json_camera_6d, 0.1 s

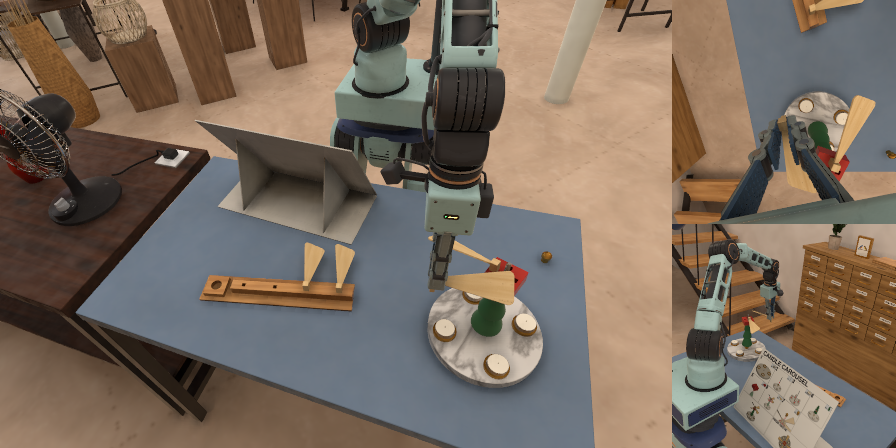R 158 77 613, 5 76 64, 20 -64 74, 12. Base. Camera 771, -9 -68 -73
{"arm": {"position": [0.158, 0.077, 0.613], "rotation": [-0.978, -0.092, 0.186, 0.202, -0.640, 0.742], "gripper": 0.012}, "base": [0.000, 0.000, 0.000]}

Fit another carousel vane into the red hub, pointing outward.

{"arm": {"position": [0.209, 0.063, 0.600], "rotation": [-0.923, -0.226, 0.313, 0.385, -0.598, 0.703], "gripper": 0.000}, "base": [0.000, 0.000, 0.000]}
